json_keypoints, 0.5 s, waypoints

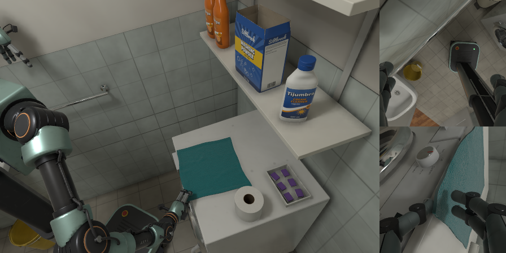R 247 -482 16, 83 10 -55, 54 6 84, 22, tips 0 -19 145, 12 19 147, -12 19 146. L 313 326 548, 0 0 -100, 0 -100 0, 126, tips 0 75 145, 12 -74 147, -12 -74 147. Camera -61 -830 954, 54 42 -73, 47 -87 -16
{"right": {"points": [147.5, -493.9, 81.7, 236.2, -483.7, -1.2, 258.6, -481.1, 33.6], "thumb": [0.0, -19.3, 145.4], "index": [11.5, 19.2, 146.5], "middle": [-11.5, 19.4, 146.5]}, "left": {"points": [313.3, 325.8, 667.5, 313.1, 252.8, 547.5, 313.1, 398.9, 547.5], "thumb": [0.0, 75.1, 145.4], "index": [11.5, -74.1, 146.5], "middle": [-11.5, -74.1, 146.5]}}

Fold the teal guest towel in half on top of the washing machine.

{"right": {"points": [145.1, -493.4, 83.9, 238.6, -482.6, 8.6, 251.5, -481.2, 28.5], "thumb": [0.0, -9.8, 145.4], "index": [11.5, 9.9, 146.6], "middle": [-11.5, 10.1, 146.5]}}
